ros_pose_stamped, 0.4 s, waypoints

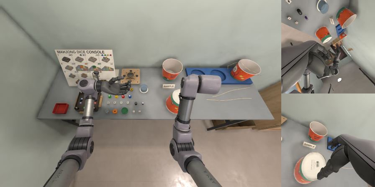R 550 -279 1055, 0 0 -100, 95 -32 0, 96, tips 15 -9 124, 26 103 125, 5 101 125, -16 100 122, -39 98 106. L 550 81 1129, 0 -80 60, 1 60 80, 38, tips 15 -21 124, 23 -74 126, 5 -73 125, -13 -74 122, -34 -74 109. Base. Head 0 62. Camera 224 0 1596, 47 0 -88, 0 -100 0
right_pose: {position: {x: 0.5504, y: -0.2795, z: 1.0551}, orientation: {x: -0.813, y: -0.582, z: 0.002, w: 0.001}}
right_gripper: {position: 0.0957}
right_thumb: {thumb_x: 0.0151, thumb_y: -0.0087, thumb_z: 0.1241}
right_index: {index_x: 0.0257, index_y: 0.1032, index_z: 0.1251}
right_middle: {middle_x: 0.0050, middle_y: 0.1009, middle_z: 0.1253}
right_ring: {ring_x: -0.0156, ring_y: 0.1003, ring_z: 0.1217}
right_little: {little_x: -0.0388, little_y: 0.0977, little_z: 0.1055}
left_pose: {position: {x: 0.5502, y: 0.0812, z: 1.1287}, orientation: {x: 0.448, y: 0.002, z: -0.002, w: 0.894}}
left_gripper: {position: 0.0375}
left_thumb: {thumb_x: 0.0154, thumb_y: -0.0207, thumb_z: 0.1242}
left_index: {index_x: 0.0229, index_y: -0.0736, index_z: 0.1256}
left_middle: {middle_x: 0.0050, middle_y: -0.0730, middle_z: 0.1251}
left_ring: {ring_x: -0.0132, ring_y: -0.0738, ring_z: 0.1219}
left_little: {little_x: -0.0338, little_y: -0.0742, little_z: 0.1091}
base: {forward: 0.0000, left: 0.0000, turn_left: 0.000}
head: {pan: 0.001, tilt: 1.083}

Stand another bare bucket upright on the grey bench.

right_pose: {position: {x: 0.5500, y: -0.2795, z: 1.0426}, orientation: {x: -0.813, y: -0.582, z: 0.002, w: 0.001}}
right_gripper: {position: 0.0960}
right_thumb: {thumb_x: 0.0151, thumb_y: -0.0218, thumb_z: 0.1181}
right_index: {index_x: 0.0268, index_y: 0.1148, index_z: 0.1192}
right_middle: {middle_x: 0.0050, middle_y: 0.1154, middle_z: 0.1200}
right_ring: {ring_x: -0.0170, ring_y: 0.1154, ring_z: 0.1166}
right_little: {little_x: -0.0411, little_y: 0.1081, little_z: 0.0988}
left_gripper: {position: 0.0373}
left_thumb: {thumb_x: 0.0154, thumb_y: -0.0205, thumb_z: 0.1242}
left_index: {index_x: 0.0225, index_y: -0.0736, index_z: 0.1255}
left_ring: {ring_x: -0.0128, ring_y: -0.0738, ring_z: 0.1218}
left_little: {little_x: -0.0339, little_y: -0.0743, little_z: 0.1091}
base: {forward: 0.0001, left: -0.0001, turn_left: 0.000}
